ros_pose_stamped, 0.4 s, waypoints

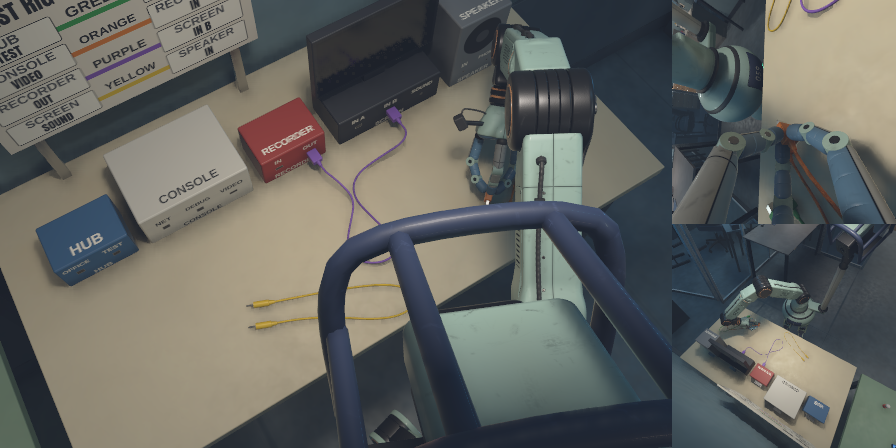R 271 -266 60, -49 59 -65, 41 -50 -76, 7, tips 0 -9 145, 12 5 145, -11 5 145. Base. Camera 11 304 1113, 34 -26 -90, -65 -76 -2
pose: {position: {x: 0.2705, y: -0.2658, z: 0.0604}, orientation: {x: -0.854, y: -0.307, z: 0.144, w: 0.394}}
gripper: {position: 0.0069}
thumb: {thumb_x: 0.0000, thumb_y: -0.0093, thumb_z: 0.1447}
index: {index_x: 0.0116, index_y: 0.0053, index_z: 0.1455}
middle: {middle_x: -0.0114, middle_y: 0.0046, middle_z: 0.1452}
base: {forward: 0.0000, left: 0.0000, turn_left: 0.000}

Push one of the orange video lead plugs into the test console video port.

pose: {position: {x: 0.2912, y: -0.2221, z: 0.0900}, orientation: {x: -0.939, y: -0.232, z: 0.043, w: 0.248}}
gripper: {position: 0.0000}
thumb: {thumb_x: 0.0000, thumb_y: -0.0054, thumb_z: 0.1423}
index: {index_x: -0.0024, index_y: 0.0003, index_z: 0.1375}
middle: {middle_x: 0.0016, middle_y: 0.0016, middle_z: 0.1382}
base: {forward: 0.0001, left: 0.0000, turn_left: 0.000}
